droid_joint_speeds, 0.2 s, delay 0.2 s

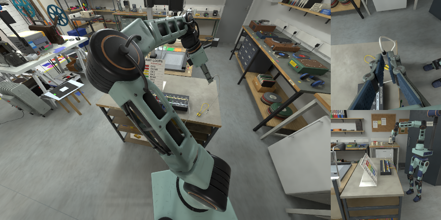R joints -53 46 -90 96 14 67 66, 467 -192 1249, -9 -58 -81, -99 17 -1, 10. Torso joints 456. Base. Camera -3 122 1589, 64 -10 -76, -16 -99 0

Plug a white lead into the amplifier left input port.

[-0.84, 0.19, -0.24, 0.78, -0.02, -0.40, 0.11, 1.00, 0.000, 0.000, 0.000, 0.00]
